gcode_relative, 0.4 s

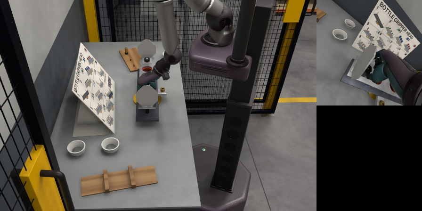R 308 233 151, 0 0 -100, 94 33 0, 11, tips 5 29 124, 25 66 126, 6 45 70, -10 42 62, -22 41 56. Base. Camera -147 1282 1033, 27 -72 -63, -93 -36 0

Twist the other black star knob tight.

G91 G1 X0.0 Y0.0 Z0.0 A0.0 B0.0 C0.0 S0.0
M100 (thumb) 4.9 0.5 -0.2
M100 (index) -5.0 1.2 0.4
